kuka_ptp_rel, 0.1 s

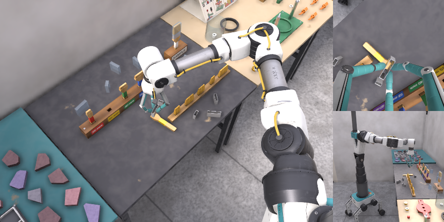R joints 57 90 -65 116 86 -82 44, 420 -519 122, -1 1 -100, 96 -29 -1, 11, tips 0 -14 200, 9 7 198, -9 7 199. Torso joints 368. Base. Camera 307 160 1188, 5 -53 -84, -100 -10 0

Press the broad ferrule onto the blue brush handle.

PTP_REL {A1 0.99, A2 -1.49, A3 1.27, A4 -4.95, A5 0.26, A6 -2.11, A7 -0.83}
GRIP(0.0)
